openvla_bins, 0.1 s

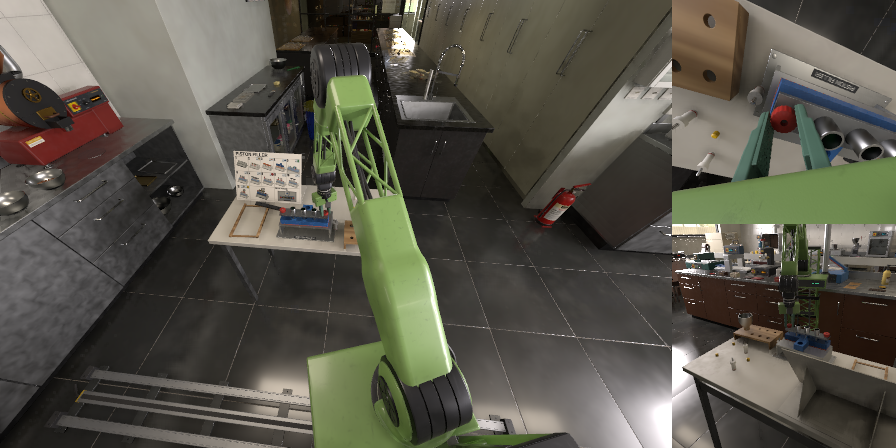R -55 -51 1141, 0 69 72, -87 35 -34, 28. Base. Camera 938, 0 -69 -72

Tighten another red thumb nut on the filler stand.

129 128 127 128 129 129 40 128 128 128
